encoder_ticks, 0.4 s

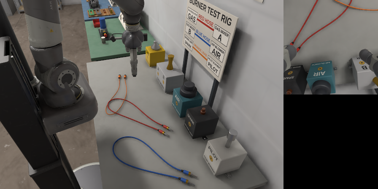R joints -21 1 -4 131 -15 57 -64, 408 104 296, 0 0 -100, 42 91 0, 108, tips 0 -71 176, 30 125 157, 0 61 178, -30 125 157. Torso joints 880. Base. Camera 60 -673 804, 34 69 -64, 89 -46 -2
1810,2054,1998,3535,1877,2700,1316,108,0,-71,176,30,125,157,0,61,178,-30,125,157,880,0,0,2048

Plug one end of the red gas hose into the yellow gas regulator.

1883,2118,1935,3597,1936,2546,1383,78,0,-58,176,30,125,156,0,41,170,-30,125,156,880,0,0,2048
